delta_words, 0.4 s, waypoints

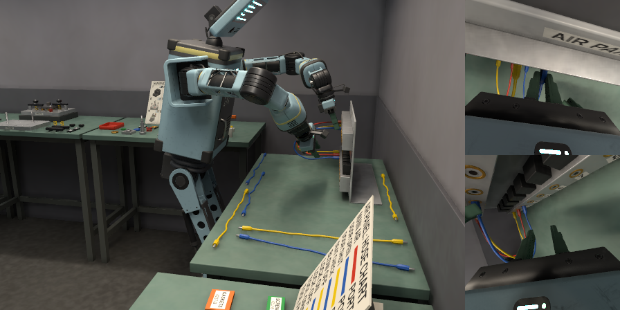R 338 441 1680, 49 67 56, -16 70 -70, 32. L 433 359 1765, 35 94 -7, -23 1 -97, 12. Base. Camera 577, 0 26 97, 100 1 0

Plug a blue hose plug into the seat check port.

R right 3 down 2 near 1 tipaway 0 L left 4 away 1 tipaway 0 close 12 B501500500
